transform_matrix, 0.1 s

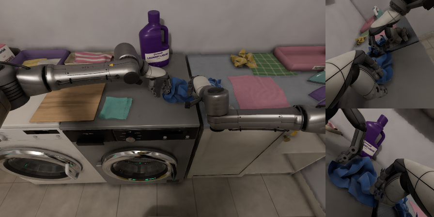R 670 -137 47, 43 4 -90, 90 9 43, 7, tips 17 42 132, 24 63 134, 7 68 134, -11 69 131. L 656 9 61, 2 -5 -100, -43 90 -6, 28, tips 15 -29 134, 25 -73 135, 7 -73 135, -11 -73 131. Base. Head 0 49. Camera 134 0 551, 66 0 -76, 0 -100 0
right matrix: -0.101 0.896 0.432 0.670 0.995 0.091 0.044 -0.137 0.000 0.434 -0.901 0.047; gripper: 0.007; thumb: 0.017 0.042 0.132; index: 0.024 0.063 0.134; middle: 0.007 0.068 0.134; ring: -0.011 0.069 0.131
left matrix: -0.905 -0.425 0.022 0.656 -0.426 0.903 -0.053 0.009 0.003 -0.057 -0.998 0.061; gripper: 0.028; thumb: 0.015 -0.029 0.134; index: 0.025 -0.073 0.135; middle: 0.007 -0.073 0.135; ring: -0.011 -0.073 0.131
base: 0.000 0.000 0.000
head: 0.000 0.851

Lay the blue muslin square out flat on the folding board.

right matrix: -0.101 0.896 0.431 0.671 0.995 0.091 0.044 -0.137 0.000 0.434 -0.901 0.046; gripper: 0.015; thumb: 0.016 0.035 0.134; index: 0.024 0.067 0.135; middle: 0.007 0.069 0.135
left matrix: -0.904 -0.426 0.022 0.655 -0.427 0.903 -0.052 0.010 0.002 -0.057 -0.998 0.059; index: 0.025 -0.072 0.135; middle: 0.007 -0.072 0.135; ring: -0.011 -0.074 0.131
